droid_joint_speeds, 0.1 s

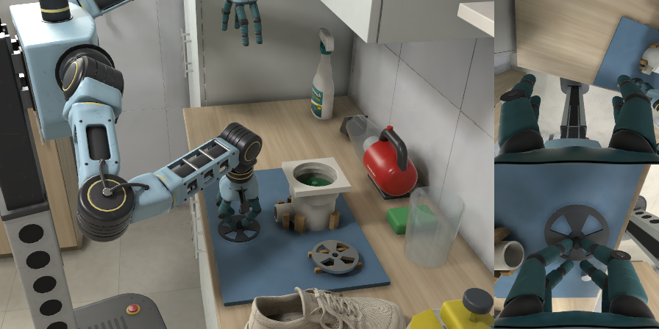R joints -34 60 25 127 -108 88 37, 328 -353 37, 6 20 -98, -96 27 0, 9, tips 19 -12 131, 19 13 131, -19 13 131, -19 -13 131. L joints 109 1 -77 58 -80 111 -29, 493 -22 346, 0 0 -100, 0 -100 0, 112, tips 19 66 131, 19 -66 131, -19 -66 131, -19 66 131. Torso joints 753. Camera -80 -1257 790, 37 77 -53, 90 -43 0

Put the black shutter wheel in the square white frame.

[0.00, 0.00, 0.00, 0.00, 0.00, 0.00, 0.00, 0.93, 0.000, -0.025, -0.002, 0.000, 0.016, 0.001, 0.000, -0.014, 0.000, 0.000, 0.014, 0.000, 0.00, 0.00, 0.00, 0.00, 0.00, 0.00, 0.00, 0.00, 0.000, 0.000, 0.000, 0.000, 0.000, 0.000, 0.000, 0.000, 0.000, 0.000, 0.000, 0.000, 0.000]
